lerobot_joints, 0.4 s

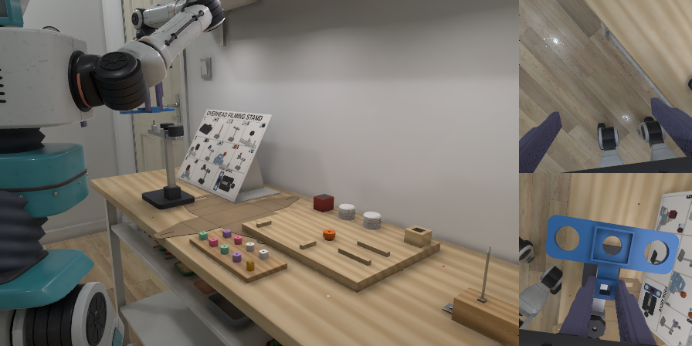R joints -49 147 62 85 123 -92 10, 487 -207 294, -1 -3 -100, 56 -83 2, 27. L joints 90 17 -64 78 84 -115 59, 509 93 246, 0 0 -100, 0 -100 0, 128. Torso joints 305. Base. Camera -729 -469 359, 97 -5 -23, -6 -100 -1
{"right_j1.pos": -49.3, "right_j2.pos": 147.2, "right_j3.pos": 62.1, "right_j4.pos": 84.6, "right_j5.pos": 122.5, "right_j6.pos": -92.3, "right_j7.pos": 9.7, "right_grip.pos": 21, "left_j1.pos": 90.2, "left_j2.pos": 17.2, "left_j3.pos": -64.3, "left_j4.pos": 77.7, "left_j5.pos": 84.3, "left_j6.pos": -115.2, "left_j7.pos": 59.2, "left_grip.pos": 100, "t1.pos": 304.9, "forward.pos": 0.0, "left.pos": 0.0, "turn_left.pos": 0.0}

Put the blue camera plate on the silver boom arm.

{"right_j1.pos": -52.4, "right_j2.pos": 146.6, "right_j3.pos": 64.0, "right_j4.pos": 85.7, "right_j5.pos": 119.9, "right_j6.pos": -90.4, "right_j7.pos": 11.1, "right_grip.pos": 0, "left_j1.pos": 90.3, "left_j2.pos": 17.2, "left_j3.pos": -64.2, "left_j4.pos": 77.6, "left_j5.pos": 84.3, "left_j6.pos": -115.3, "left_j7.pos": 59.2, "left_grip.pos": 100, "t1.pos": 304.4, "forward.pos": 0.0, "left.pos": 0.0, "turn_left.pos": 0.0}
